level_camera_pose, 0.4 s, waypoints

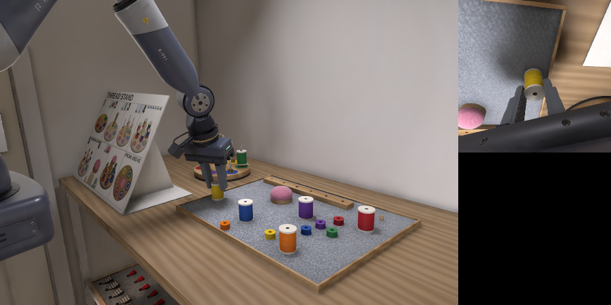R -45 285 814, 14 96 23, -86 0 51, 29. Base. Camera 333, -1 25 97, 100 5 0
R489571454514596523414500551029 B500500500

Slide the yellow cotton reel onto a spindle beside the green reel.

R489568454514596523414500551024
